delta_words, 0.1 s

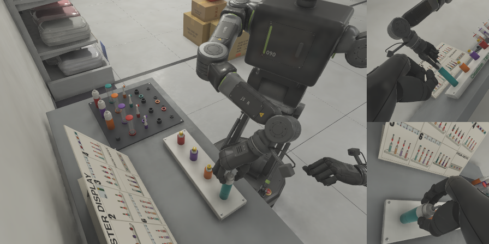R 148 607 360, 0 100 0, -100 0 -6, 23, tips 15 26 124, 24 63 125, 7 64 126, -10 42 56, -22 42 51. L 386 624 370, -79 61 -10, 62 77 -15, 0, tips 35 -65 102, 21 -42 64, 6 -40 64, -10 -38 59, -22 -37 55. Base. Camera 741, 1 72 70, 100 -2 0

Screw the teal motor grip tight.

R up 1 cw 1 close 15t501513497i499493498m500492497r500500500l501499501 L away 1 tipaway 0t500500499i500500500m500500500r500500500l500500500 B500500500
